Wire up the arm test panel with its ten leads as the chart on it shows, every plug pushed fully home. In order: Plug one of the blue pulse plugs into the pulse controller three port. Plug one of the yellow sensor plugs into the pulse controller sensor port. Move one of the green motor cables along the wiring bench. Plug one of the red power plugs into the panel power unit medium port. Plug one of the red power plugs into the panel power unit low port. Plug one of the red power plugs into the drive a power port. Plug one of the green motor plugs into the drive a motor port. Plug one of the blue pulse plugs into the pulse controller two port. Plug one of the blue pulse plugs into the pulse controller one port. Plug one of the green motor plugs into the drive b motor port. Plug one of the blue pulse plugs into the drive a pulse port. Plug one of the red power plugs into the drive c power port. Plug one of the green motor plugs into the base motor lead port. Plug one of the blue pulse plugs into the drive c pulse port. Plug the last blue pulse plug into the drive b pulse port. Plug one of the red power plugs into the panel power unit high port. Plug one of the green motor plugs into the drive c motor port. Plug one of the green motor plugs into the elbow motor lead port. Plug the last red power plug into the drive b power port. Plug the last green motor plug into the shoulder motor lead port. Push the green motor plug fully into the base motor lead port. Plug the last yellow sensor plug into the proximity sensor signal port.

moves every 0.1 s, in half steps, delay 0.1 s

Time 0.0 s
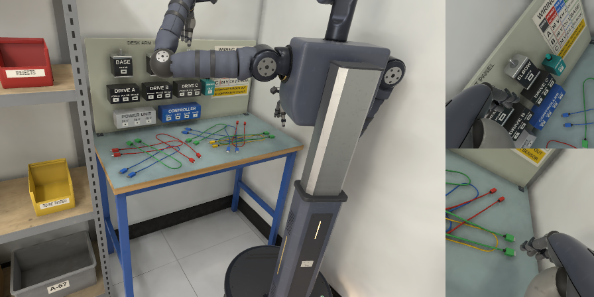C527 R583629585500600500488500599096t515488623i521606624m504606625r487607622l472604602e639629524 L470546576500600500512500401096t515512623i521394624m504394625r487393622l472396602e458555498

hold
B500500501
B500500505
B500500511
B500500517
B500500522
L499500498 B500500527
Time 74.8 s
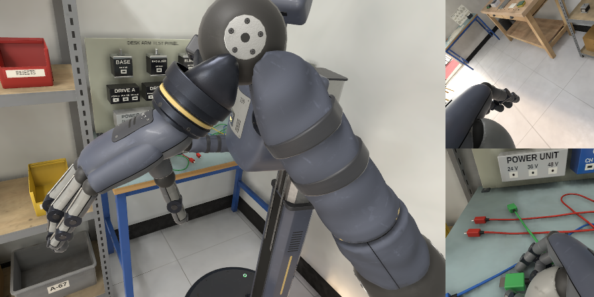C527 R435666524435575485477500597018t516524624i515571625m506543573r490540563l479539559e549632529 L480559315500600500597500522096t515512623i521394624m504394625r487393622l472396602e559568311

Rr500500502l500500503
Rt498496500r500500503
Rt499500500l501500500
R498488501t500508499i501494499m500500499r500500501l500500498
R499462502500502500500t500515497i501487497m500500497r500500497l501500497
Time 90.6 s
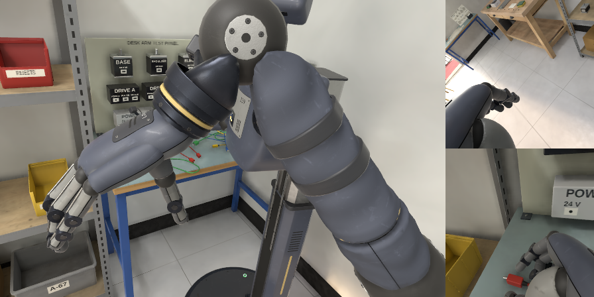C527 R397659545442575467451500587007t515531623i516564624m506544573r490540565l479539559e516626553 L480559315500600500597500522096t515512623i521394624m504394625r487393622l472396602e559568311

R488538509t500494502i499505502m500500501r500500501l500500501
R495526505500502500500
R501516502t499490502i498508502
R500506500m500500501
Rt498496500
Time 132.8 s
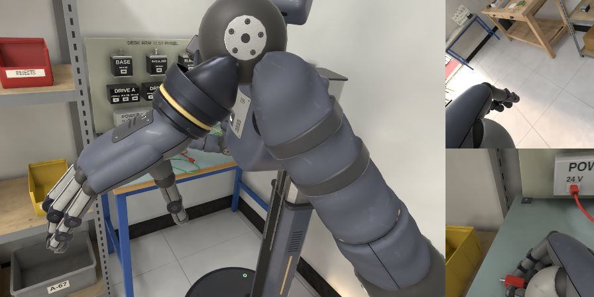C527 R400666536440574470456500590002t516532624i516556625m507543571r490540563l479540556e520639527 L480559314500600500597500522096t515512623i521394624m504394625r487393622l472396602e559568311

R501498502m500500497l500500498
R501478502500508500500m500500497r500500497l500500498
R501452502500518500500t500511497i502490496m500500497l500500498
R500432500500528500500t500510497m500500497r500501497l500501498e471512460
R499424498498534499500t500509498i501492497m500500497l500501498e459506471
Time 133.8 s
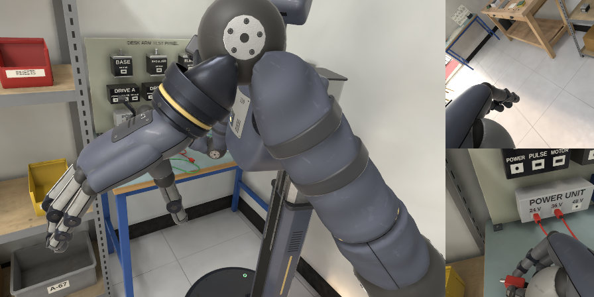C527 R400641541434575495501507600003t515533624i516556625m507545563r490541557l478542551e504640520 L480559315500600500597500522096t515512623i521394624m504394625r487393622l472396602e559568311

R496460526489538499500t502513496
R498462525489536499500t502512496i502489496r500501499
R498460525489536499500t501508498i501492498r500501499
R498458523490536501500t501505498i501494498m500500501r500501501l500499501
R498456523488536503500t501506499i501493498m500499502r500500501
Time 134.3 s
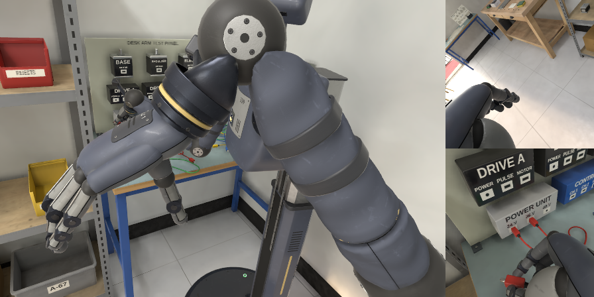C527 R399630548435575510535517592003t516533624i516557626m507545563r490543556l478542551e487636514 L480559315500600500597500522096t515512623i521394624m504394625r487393622l472396602e559568311

R499458527488536503500t501505499i501493498
R501462529490538503500t501506499i501494498r500499501l501500501e446472498
R500460525491538504500m500500501e444470492
R496460526491536504500r500500501l501500501e442466482
R493466531491536504500e446462489
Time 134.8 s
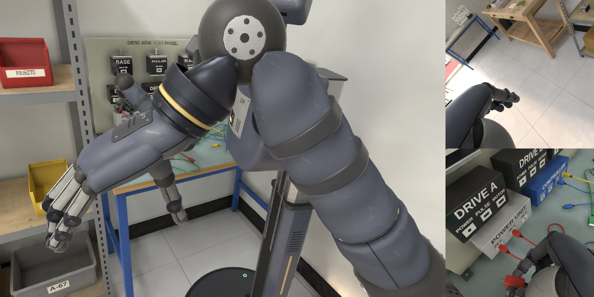C527 R399619556438575525563528573003t516532625i516557626m507544565r490542558l479541553e472629510 L480559315500600500597500522096t515512623i521394624m504394625r487393622l472396602e559568311

R490474542493536504500e451460500
R482490558495534503500e451460494
R474506567497532503500e453460496
R471512557499524502500t501507498e463464499
R476512543501516502500t501508498i501492498e474472503
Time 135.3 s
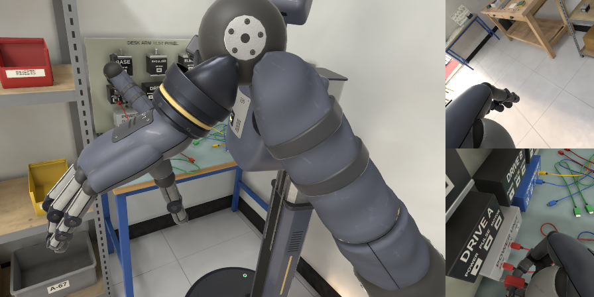C527 R394617571446575538580533550003t516532625i516557626m507544565r490542558l479541553e459618510 L480559315500600500597500522096t515512623i521394624m504394625r487393622l472396602e559568311

R486508526502508499500t501510497i501491497m500500499r500500499l500500499e484482500
R493504514502504499500t501511497i502489496m500501498r500501498e489490497
R496504509t501509497i502490496l500501498e492492492
R496504507500502500500t501506498i501494498l500500499e492492492
R497502505m500499501r500500501l500500501e495494495
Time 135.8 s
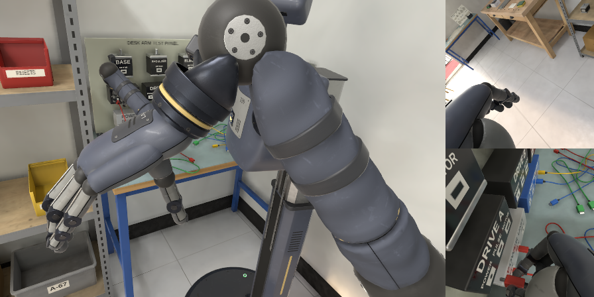C527 R391619575448574542583532546003t516532624i516557625m507545564r490543556l478542551e456614508 L480559314500600500597500522096t515512623i521394624m504394625r487393622l472396602e559568311

Rr500499501
Rm500499502r500499502
hold
hold
hold
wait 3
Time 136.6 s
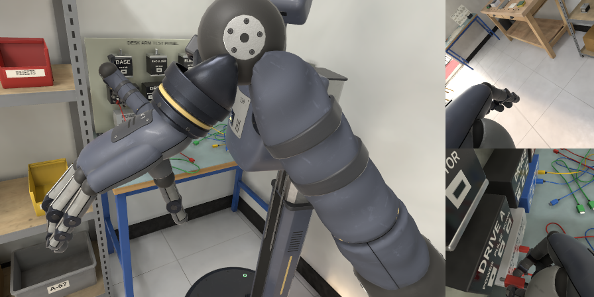C527 R391619576448574542583532546003t516532624i516557626m507544566r490542558l478541553e456614508 L480559315500600500597500522096t515512623i521394624m504394625r487393622l472396602e559568311

R497498505493506498500
R492496510488512495500e469462502
R491496513491510496500e470464497
R490500511e483478498
R492500510e492488502
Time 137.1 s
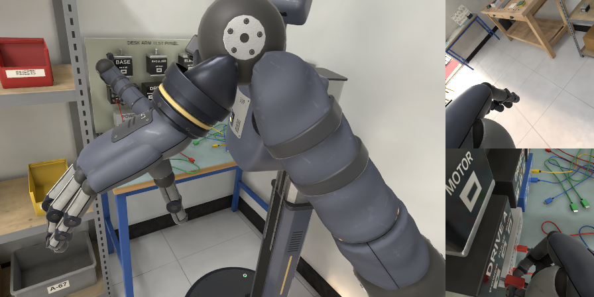C527 R389619578452578540586533539003t516532624i516557626m507544566r490542558l478541553e451608508 L480559315500600500597500522096t515512623i521394624m504394625r487393622l472396602e559568311

R495500512
R496500509
Ri501493498
Rt502507498i501491497r500500499
Rt502509498i502490497m500501499l501500499
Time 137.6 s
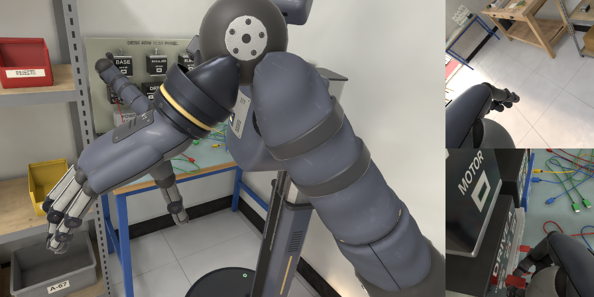C527 R389619579452578540586533539003t515533624i516558626m507544566r490542558l478541553e450607509 L480559314500600500597500522096t515512623i521394624m504394625r487393622l472396602e559568311

Rt502510497i502489496m500501498r499501498
Rt502512496i502487495
R496500507500502500500t504523491i505476489m499500500r499500500
R494502510500506500500t506535483i508464480
R493500512500510500500t506538480i508462476m499500500
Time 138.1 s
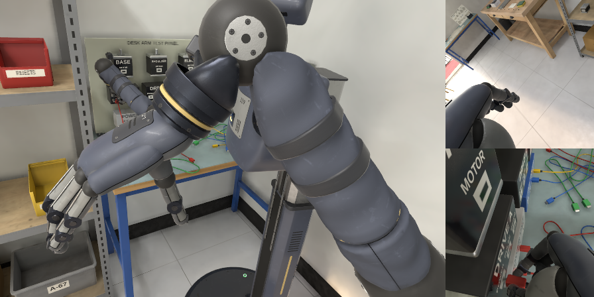C527 R388619579453578541587533537001t515534623i516557625m506545564r489542557l479541552e450606510 L480559314500600500597500522096t515512623i521394624m504394625r487393622l472396602e559568311

R489500515500508500500i509462476m500500499r500501499l500500499
R490500517500506500500
R489502520t508536481i509461476
R488504518501504502500t509535482i509460475m500500499
R489502513501508502500
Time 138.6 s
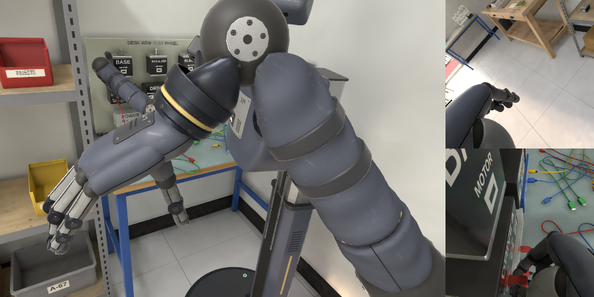C527 R387619581456579543589532532000t512537623i516558626m506545563r490543556l478541551e448602511 L481559314500600500597500522096t515512623i521394624m504394625r487393622l472396602e559568311

R489504513502512501500
R489504513502514501500
hold
Rt512533483r500500499l500501500
hold
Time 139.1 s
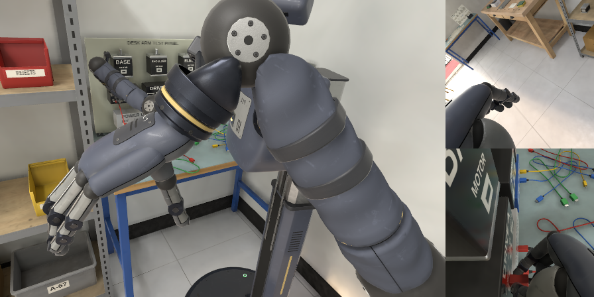C527 R387619581459578547591532525000t511538622i516559626m506545563r490543556l478542551e446599512 L481559314500600500597500522096t515512623i521394624m504394625r487393622l472396602e559568311

hold
R497506505500500500500t509522491i506470486
R501506498t502505499i501492498
R501506496t499500500i500501500
R501504496t499499499i500503500
R510494489500492500500t499498499i499504500
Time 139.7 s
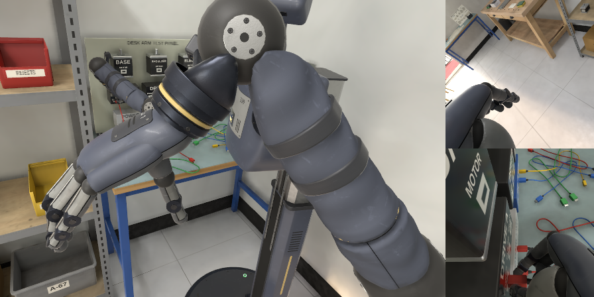C527 R388619580459578547591532525003t512535623i516561626m506545563r490543556l478542551e447601511 L480559315500600500597500522096t515512623i521394624m504394625r487393622l472396602e558568311

R522484480500482500500t500496500i499506500m500500501r500500501l500499501
R530472474500474500500t502491501i499507499m500498504r500498504l501497503
R534468471500470500500t503493501i500504499m500499507r500499504l500499503
R532470473500474500500t503495501m500499505r500498506l501499505
R525476477500478500500l501499504
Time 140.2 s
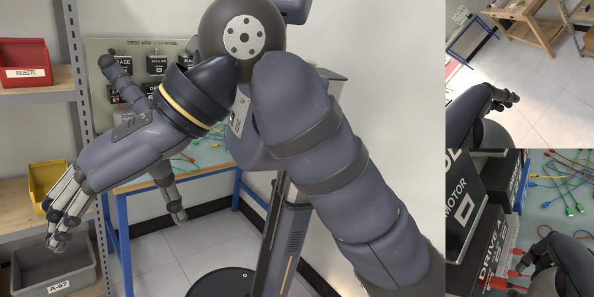C527 R395612573450578537583533544014t514527624i515568625m506543569r490541560l478540554e453610505 L480559314500600500597500522096t515512623i521394624m504394625r487393622l472396602e559567311

R513488486m500500502r500500503l501500502
Rm500500502r500500502l500500502
R498500501500500500500m500500502r500500502l500500502
Ri500499500m500500502r500500502
Rm500500502r500500502
Rm500500502l501500501
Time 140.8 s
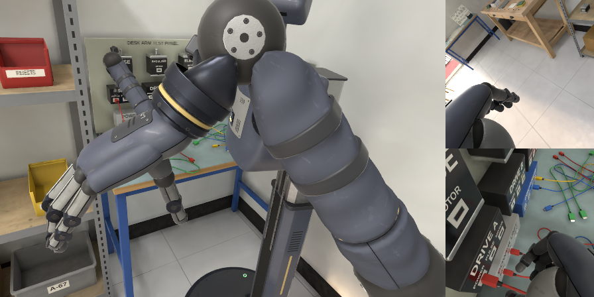C527 R396611571448578534581533549014t515526624i515568625m506543572r490541565l478539559e454612504 L480559315500600500597500522096t515512623i521394624m504394625r487393622l472396602e559568311

Rm500500502e503504510
Re509508527
R501500502m500501502e511510536
Re509508527
hold
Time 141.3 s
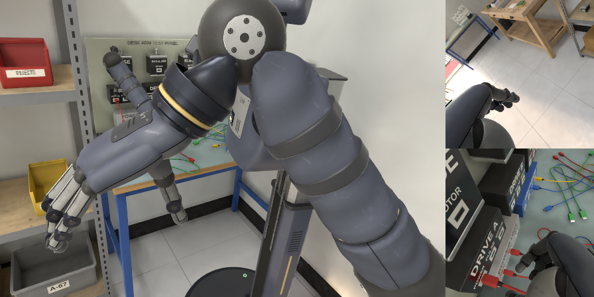C527 R396611572448578534581533549014t515526624i515567625m507543574r490541566l479539559e456613510 L480559315500600500597500522096t515512623i521394624m504394625r487393622l472396602e559568311

hold
R503500495500498500500t500498500i500502500
R515510478501490498500t500497500i500503500
R530520457503482497500
R538528449505474497500
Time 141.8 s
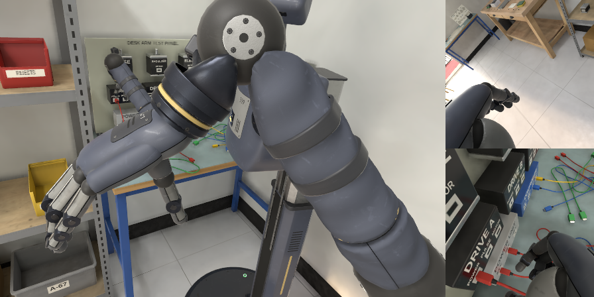C527 R399613567446578531578531555018t515524624i515570625m507544575r490541566l479539559e460618507 L480559315500600500597500522096t515512623i521394624m504394625r487393622l472396602e559568311

R538530449507466496500
R535534454507462496500
R531536459507462496500
R529538461508464498500e575546493
R532538463508464498500
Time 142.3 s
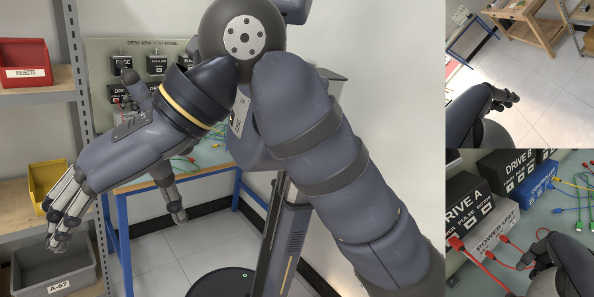C527 R408622554440578518556524579019t515523624i515570625m507544575r490541566l479539559e478633502 L480559314500600500597500522096t515512623i521394624m504394625r487393622l472396602e559567311

R534538462508462498500
R534536462508462500500
R531536461508462500500
R531534459508462500500e596524520
R530536457509464502500e602518552
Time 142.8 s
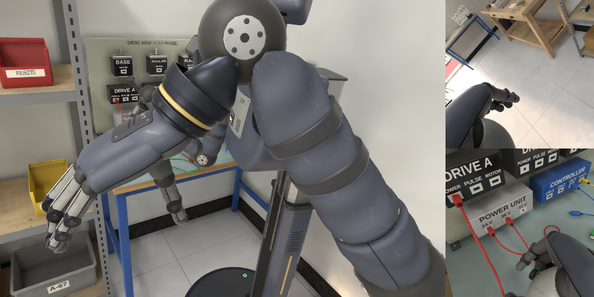C527 R417632542437578502524517596019t515523624i515570625m507544575r490541566l479539559e502642503 L480559314500600500597500522096t515512623i521394624m504394625r487393622l472396602e559568311

R531536459509464502500e605508572
R531536459507462502500e604496581
R531534459507462504500e601484587
R531536459507462504500e595474581
R529538459505462503500e587472558
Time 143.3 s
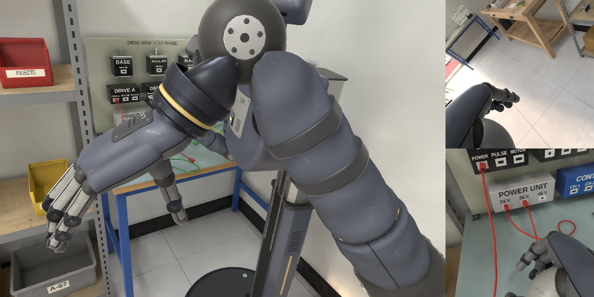C527 R425642530437577487490509599019t515523624i515570625m507544575r490541566l479539559e530640524 L480559315500600500597500522096t515512623i521394624m504394625r487393622l472396602e559568311

R529538459505462505500e584474528
R529536459506462507500e581474516
R531534459506462507500
R529532461505464505500
R523528469505472505500
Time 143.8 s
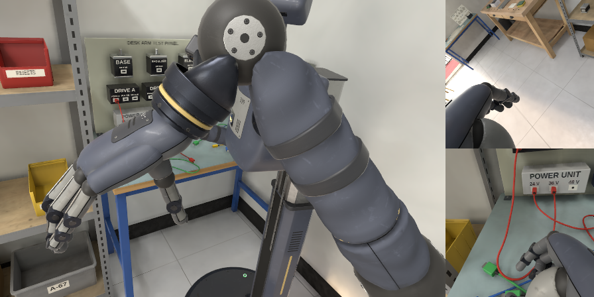C527 R433651519441575469456502590019t515523624i515570625m507544575r490541566l479539559e549632531 L480559314500600500597500522096t515512623i521394624m504394625r487393622l472396602e559568311

R517522477503480503500
R509512487501488502500
hold
hold
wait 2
R486516510500494500500
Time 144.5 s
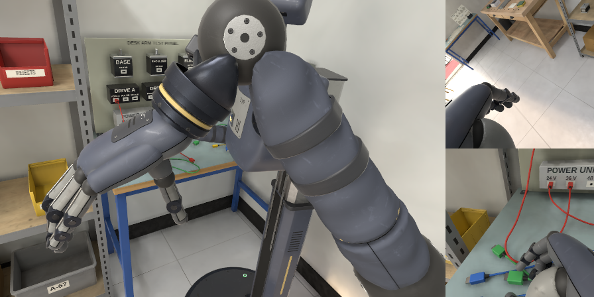C527 R436654515443574465447500585019t515523624i515570625m507544575r490541566l479539559e554629533 L480559315500600500597500522096t515512623i521394624m504394625r487393622l472396602e559568311

R473532517500488500500
R472542520500488500500
R477546514500490500500e482494525
R487538507500494500500
R495528503
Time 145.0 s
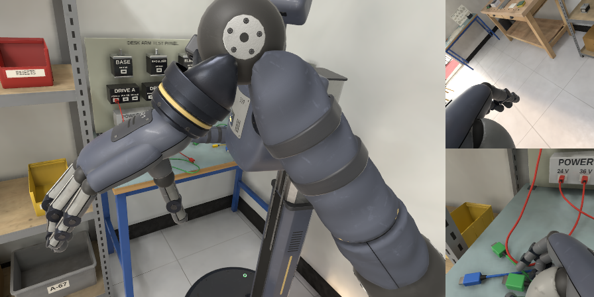C527 R430664519447574460440500580019t515523624i515570625m507544575r490541566l479539559e549628540 L480559315500600500597500522096t515512623i521394624m504394625r487393622l472396602e559568311

R499514502
hold
Ri499502500
hold
Rt500504501i499499501
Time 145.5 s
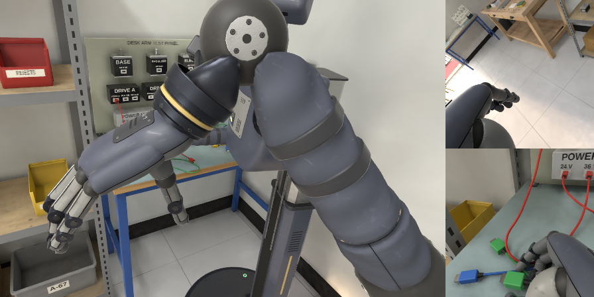C527 R430665519446574460440500580018t515523624i516569625m507544575r490541566l479539559e549628539 L480559314500600500597500522096t515512623i521394624m504394625r487393622l472396602e559568311

Ri499498501
Rt500504500
Rt500506500i499495500
Rt500506500i500494500
Ri500493500
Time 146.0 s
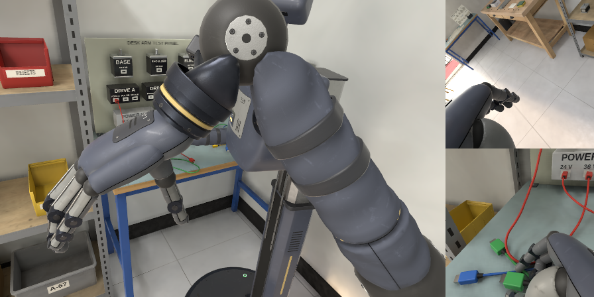C527 R430665519446574460440499580011t515529625i515567626m507544575r490541566l479539559e549628539 L480559314500600500597500522096t515512623i521394624m504394625r487393622l472396602e559568311

R501508498t500505500i500492500
Rt500502500i500495499
Rt502518494i503479493m500500498r500500499l500500499
Rt504534486i506465484m500500497r500500497l500500497
Rt506543477i509456475
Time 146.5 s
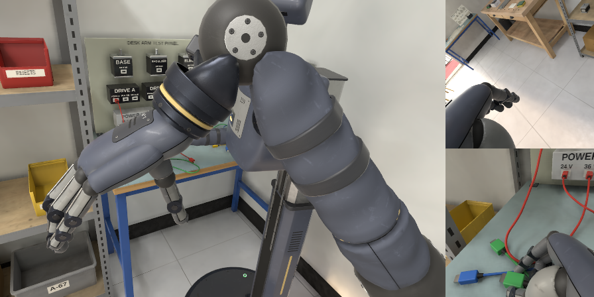C527 R429665519446574460440500580006t515533625i516564626m507544574r490541566l479539559e548628539 L480559314500600500597500522096t515512623i521394624m504394625r487393622l472396602e559568311

Rm500500497r500500497
Rm500500497r500500497l501501498
Rm500500497l501501498
Rm500500497r500500497l501501498
Rm500500497l500500498
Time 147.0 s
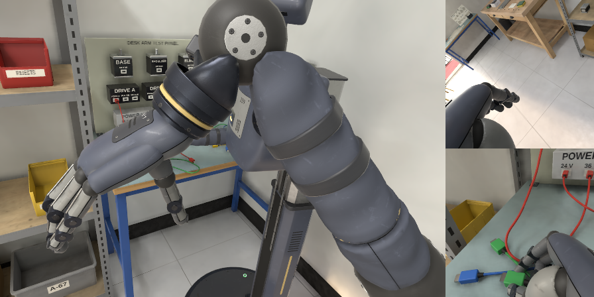C527 R429665519446574460440500580004t515535624i515564626m507544568r490541560l479540554e548628539 L480559314500600500597500522096t515512623i521394624m504394625r487393622l472396602e559568311

Rm500500497r500501497l500500498
hold
Rm500500497r500501497l500501498
hold
hold
Rm500501498r500501499l500501499
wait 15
R502502501
R501478502499506498500
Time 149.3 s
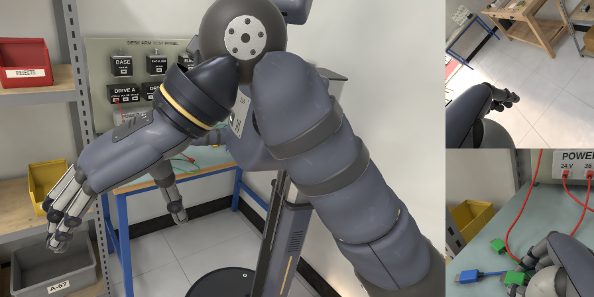C527 R429665519446574459440500580004t515535624i515564626m507545562r490542556l478542551e549628539 L480559314500600500597500522096t515512623i521394624m504394625r487393622l472396602e559568311

R499452504499514498500
R497430511500526500500e489518474
R498426523502534499500
R494436534501536498500
R492452541499538498500
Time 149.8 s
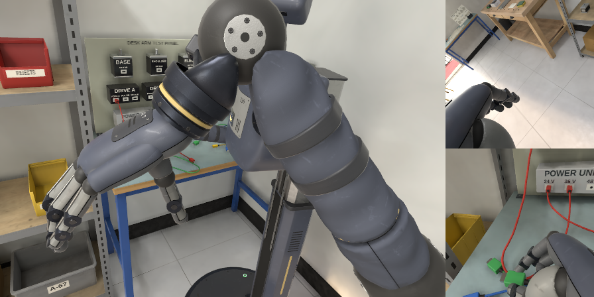C527 R429651523440575471457500590004t515535624i515564626m507545562r490542556l478542551e545633532 L480559314500600500597500522096t515512623i521394624m504394625r487393622l472396602e559568311

R488460542499538498500
R486460543501538498500e442528468
R486462543501538498500e435524473
R489464544501540498500e433520474
R489464544499540498500e430516477
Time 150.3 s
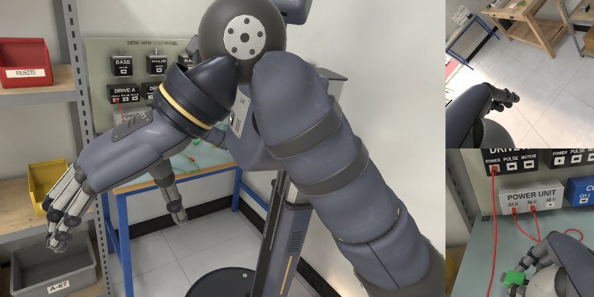C527 R426640535435576494491501600004t515535624i515564626m507545562r490542556l478542551e529640523 L480559315500600500597500522096t515512623i521394624m504394625r487393622l472396602e559568311

R487464547499538498500
R485464547501538498500
R483462548501538498500
R485460547499538498500
R487460547499538498500e415492485
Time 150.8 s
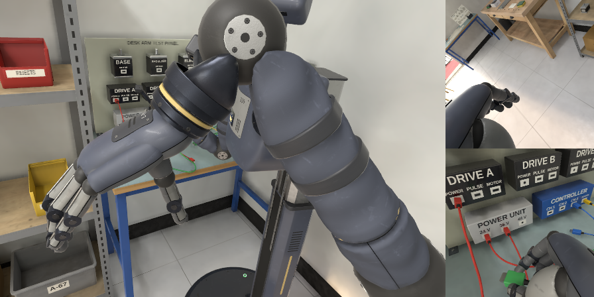C527 R422630549438577517527501596004t515535624i515564626m507545562r490542556l478542551e508641519 L480559315500600500597500522096t515512623i521394624m504394625r487393622l472396602e559568311

R487460547499538498500e415488475
R487462547499538498500e416482480
R487462547499538498500e415478476
R485464547499538498500e419472482
R482472550499538498500e423466489
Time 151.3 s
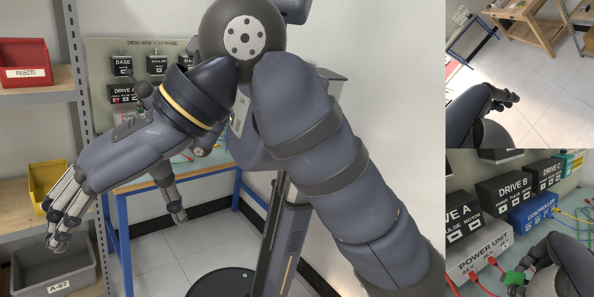C527 R419619562449578536559501581004t515535624i515564626m507545562r490542556l478542551e485635513 L480559315500600500597500522096t515512623i521394624m504394625r487393622l472396602e559568311

R478478559502538499500e425462490
R474492569500536500500e430460491
R473502571500532500500e436458492
R475510562500524500500e448464491
R482516548502516499500e465472491
